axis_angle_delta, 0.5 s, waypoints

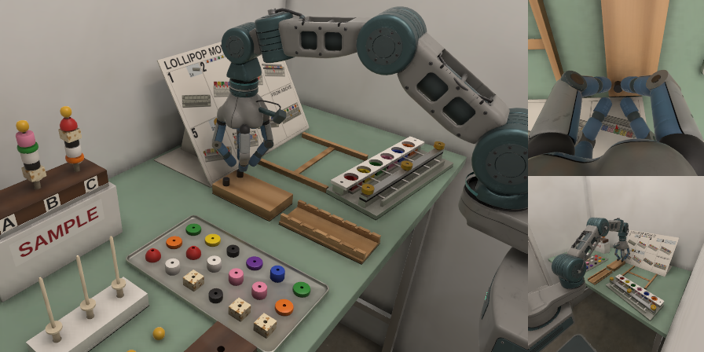R 727 58 920, 0 0 -100, 72 70 0, 26, tips 0 -23 157, 23 0 157, 0 23 157, -23 0 157. Base. Camera 143 758 1434, 51 -68 -52, -79 -62 4

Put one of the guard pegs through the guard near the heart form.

position: 0.2 0.3 -0.6; rotation: 0.09 -0.99 0.14 0.1; gripper: 2.6; thumb: 0.0 0.0 0.0; index: 0.0 0.0 0.0; middle: 0.0 0.0 0.0; ring: -0.1 0.0 0.0
base: 0.0 0.0 0.0
